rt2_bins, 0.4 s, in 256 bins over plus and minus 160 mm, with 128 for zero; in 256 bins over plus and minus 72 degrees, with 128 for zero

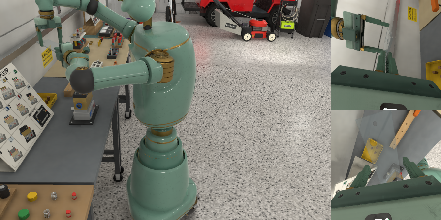R 534 -218 1157, 0 0 -100, -87 -50 0, 86. L 500 -130 1141, 50 -87 0, 0 0 -100, 5. Base. Camera 342 1269 1567, -24 -84 -49, -97 25 4

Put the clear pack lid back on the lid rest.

0 128 128 117 128 128 128 55 128 128 128 128 128 128 255 128 128 128
